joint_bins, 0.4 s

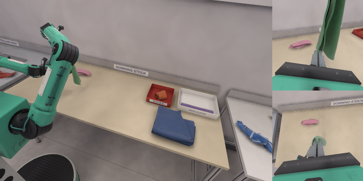R joints 147 16 -120 85 -61 69 54, 635 -38 419, 52 5 -85, 8 -100 0, 3. L joints 103 36 -97 124 -148 65 76, 616 28 231, 85 -35 -39, -43 -89 -14, 3. Torso joints 530. Base. Camera -243 -822 901, 76 17 -62, 27 -96 7

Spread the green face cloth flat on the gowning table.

128 128 128 128 128 128 128 4 128 128 128 128 128 128 128 8 128 128 128 128
